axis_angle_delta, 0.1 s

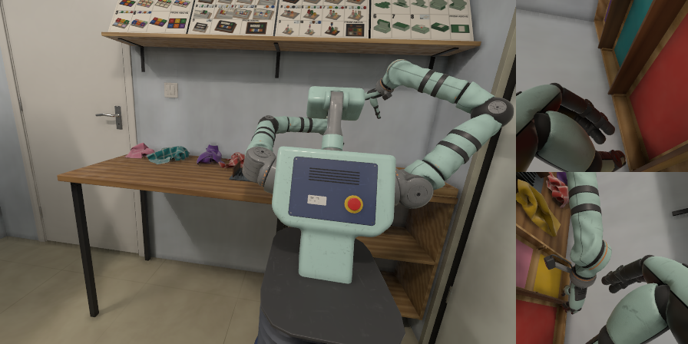R 456 -150 1135, 46 -17 -87, 57 81 15, 81, tips 13 -10 103, 18 89 104, 3 90 105. L 707 -75 925, 56 14 -82, -40 91 -11, 18, tips 12 -24 104, 18 -55 106, 3 -54 105. Base. Camera -661 100 1158, 95 16 -27, 18 -98 6

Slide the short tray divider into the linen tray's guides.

right position: -0.1 0.0 0.0; rotation: 0.97 -0.20 0.14 0.1; thumb: 0.0 0.0 0.0; index: 0.0 0.0 0.0; middle: 0.0 0.0 0.0
left position: -0.1 0.0 0.0; rotation: 0.81 -0.40 0.43 0.1; gripper: 1.8; thumb: 0.0 0.0 0.0; middle: 0.0 0.0 0.0
base: -0.2 0.6 1.6
